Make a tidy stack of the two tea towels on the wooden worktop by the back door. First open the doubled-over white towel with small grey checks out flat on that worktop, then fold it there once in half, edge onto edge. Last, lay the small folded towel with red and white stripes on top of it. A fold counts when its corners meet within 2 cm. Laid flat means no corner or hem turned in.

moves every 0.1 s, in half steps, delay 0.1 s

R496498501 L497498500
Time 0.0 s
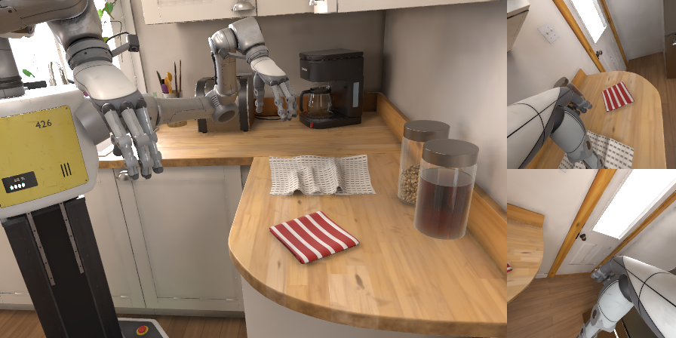C523 R452541381500600500562500422104t509490633i525612635m507613635r489613631e361503358 L508555496500600500438500578104t509510633i525388635m506387635r489387631e465565573

L501504493500498500500
R497498500 L507514482500494500500
L516530466499488499500
L526544450499482499500
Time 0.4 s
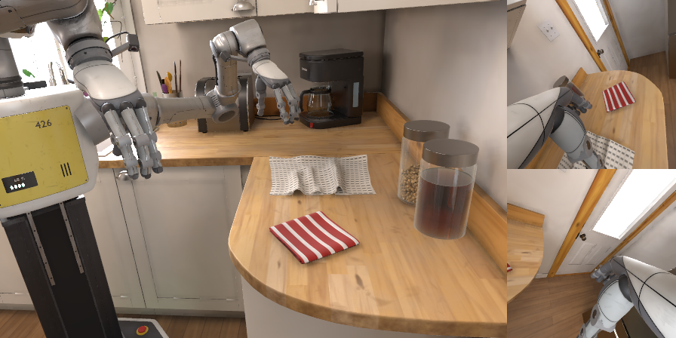C523 R452541381500600500562500422104t509490633i525612635m507613635r489613631e361503358 L511559491500600500434500575104t509510633i525388635m506387635r489387631e466564572

L533554440500480497500
L536560434499478496500
L536562432497476497500
L537562430497476497500
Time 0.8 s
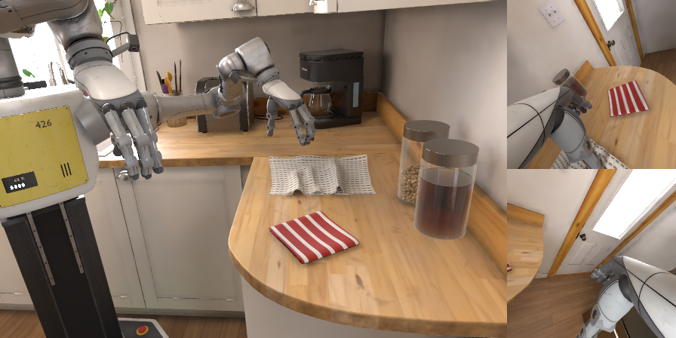C523 R452541381500600500562500422104t509490633i525612635m507613635r489613631e361503358 L519572477500600500423500563104t509510633i525388635m506387635r489387631e470559569

L539560432497478497500
L537560430497478497500
L539562432497476494500e540466444
Re504502501 L539562434497476494500e543512436
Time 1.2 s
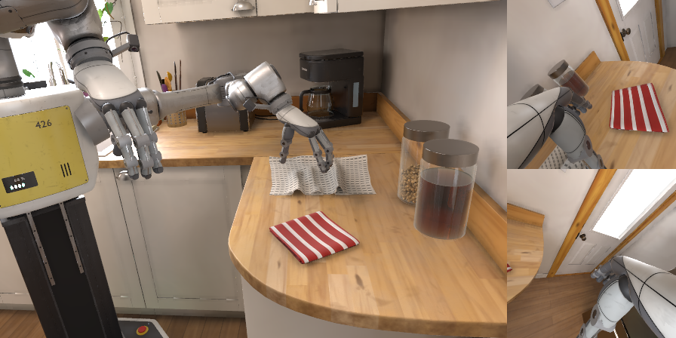C523 R452540381500600500562500422104t509490633i525612635m507613635r489613631e361503358 L530588461502600500412502547104t509510633i525388635m506387635r489387631e477548559

L534560441496480496500
L528562452497484497500
L516562466497488497500
L505564480
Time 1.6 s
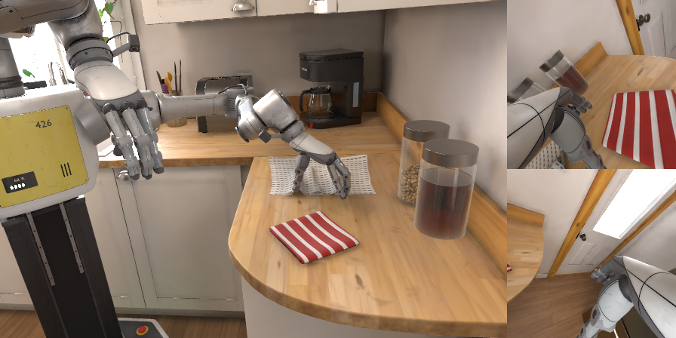C523 R452541381500600500562500422104t509490633i525612635m507613635r489613631e361503358 L535600452503600499407503537104t509510633i525388635m506387635r489387631e484561548

L500556492499498499500
L499544499
L497526500
hold
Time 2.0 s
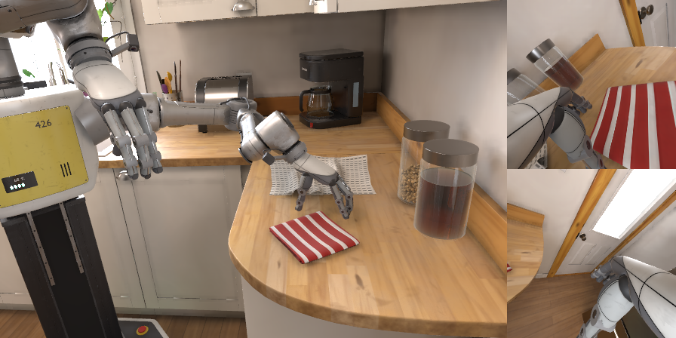C523 R452541381500600500562500422104t509490633i525612635m507613635r489613631e361503358 L536610451503600499407504537104t509510633i525388635m506387635r489387631e483568546

hold
hold
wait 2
L494496503
hold
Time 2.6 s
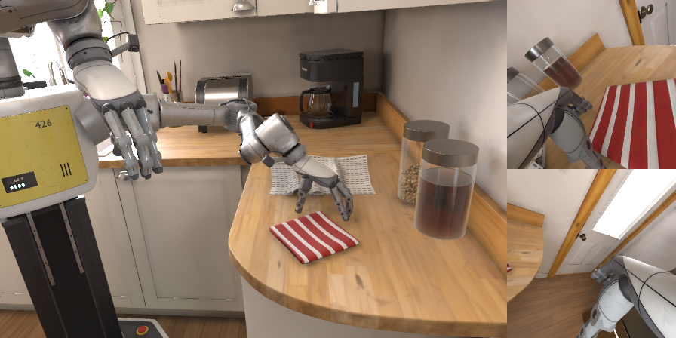C523 R452541381500600500562500422104t509490633i525612635m507613635r489613631e361503358 L535611451503600499407504537104t509510633i525388635m506387635r489387631e483568547

hold
L497496500
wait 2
L497498500
L497500500
L497502500
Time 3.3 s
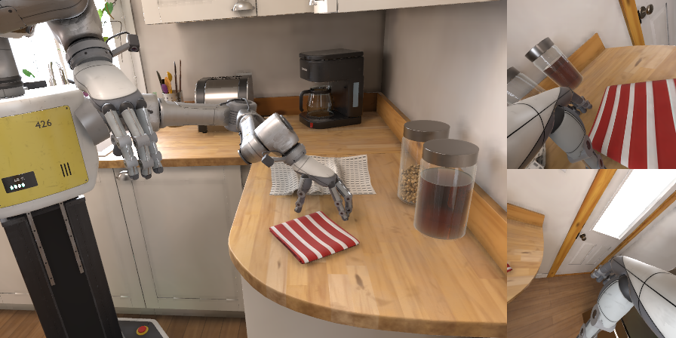C523 R452541381500600500562500422104t509490633i525612635m507613635r489613631e361503358 L535611451503600499407504537104t509510633i525388635m506387635r489387631e483568547

L496504501
L496504501
L497502500
L499502501
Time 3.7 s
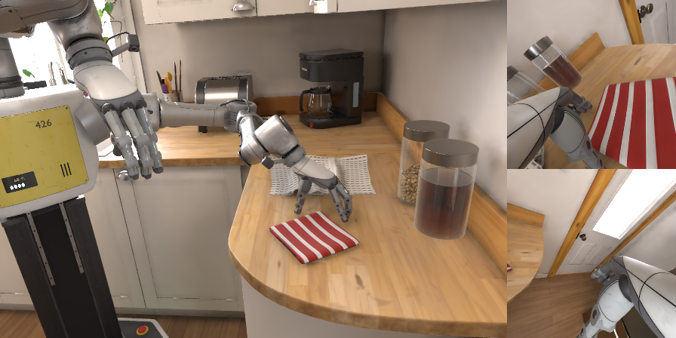C523 R452541381500600500562500422104t509490633i525612635m507613635r489613631e361503358 L535612451503600499407504537104t509510633i525388635m506387635r489387631e483569547

hold
L497500500
L496498499
L491498486500504500500
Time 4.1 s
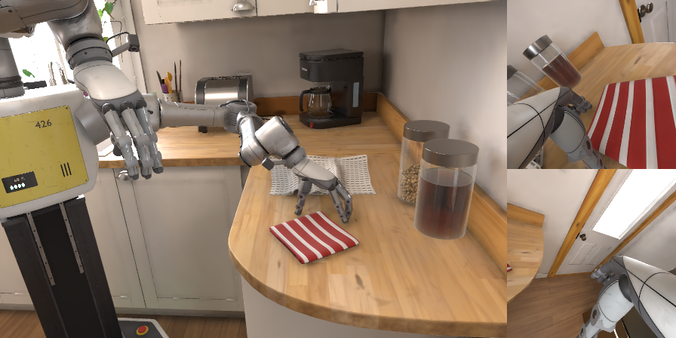C523 R452541381500600500562500422104t509490633i525612635m507613635r489613631e361503358 L535613451503600499407504537104t509510633i525388635m506387635r489387631e483569547

L487498470500508500500
L480500455500514500500
L474498441500520500500
L469500437500522500500
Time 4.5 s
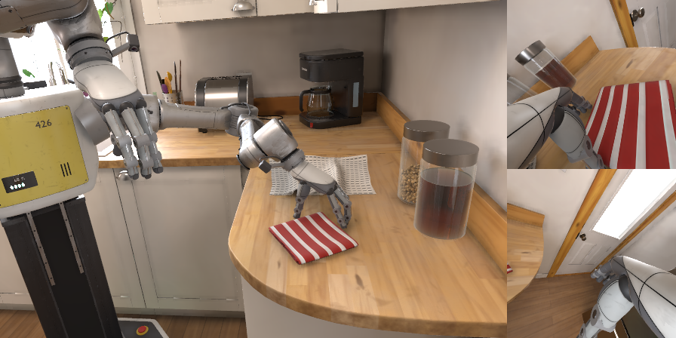C523 R452541381500600500562500422104t509490633i525612635m507613635r489613631e361503358 L532613443503600499410503544104t509510633i525387635m506387635r489387631e485573540

L468500435500522500500
L467498437500524500500
L467498437500524500500
L468500438499522501500
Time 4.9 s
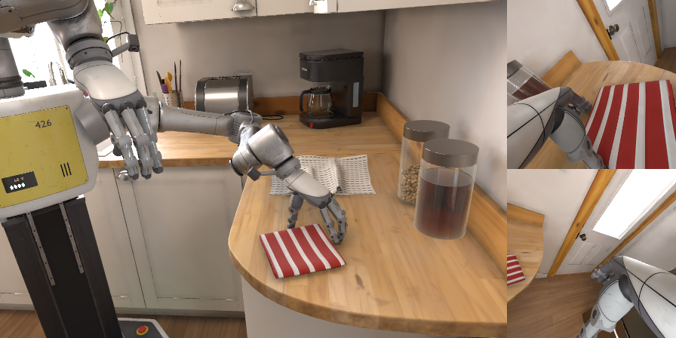C523 R452541381500600500562500422104t509490633i525612635m507613635r489613631e361503358 L526613429503600499419503559104t509510633i524387635m506387635r489387631e487577531

L467500437499522501500
L465498438499524499500i501501500
L467498440499524499500
L472500451499520501500
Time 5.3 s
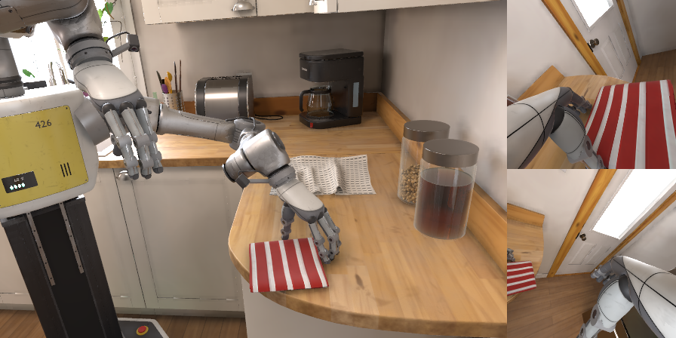C523 R452541381500600500562500422104t509490633i525612635m507613635r489613631e361503358 L519613415503600498431503572104t509511633i525387635m506387635r489387631e489580521

L481498465499514501500t500498501i500501501
L488498480
L494498494499502499500
Lt500497501
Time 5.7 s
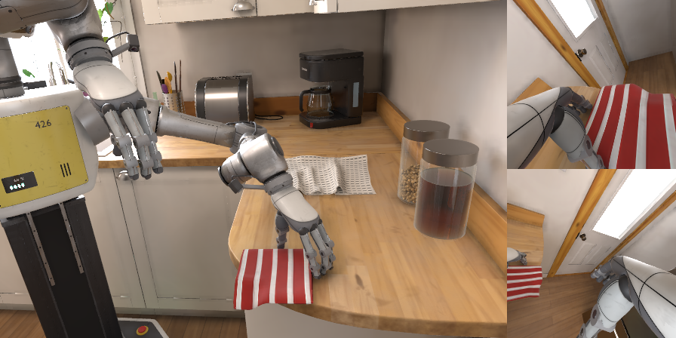C523 R452541381500600500562500422104t509490633i525612635m507613635r489613631e361503358 L516613408502600498438503578104t509511633i525388635m506387635r489387631e489581517

hold
L497496500
L501482504
L504466510i500503501m500501500r500501500
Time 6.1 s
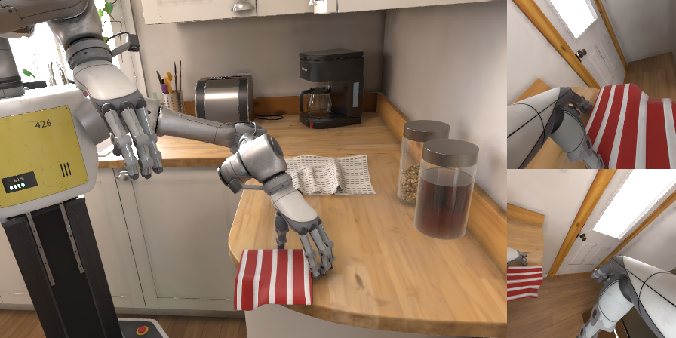C523 R452541381500600500562500422104t509490633i525612635m507613635r489613631e361503358 L516612409502600497438503578104t509509633i525388635m506387635r489387631e490580517

L512444522t500501500i500502501m500505500r500505500
L516430538i500501500m500508500r500508500
L522444563i500499500m500510500r500510500
L525472586i500497499m500511500r500511500
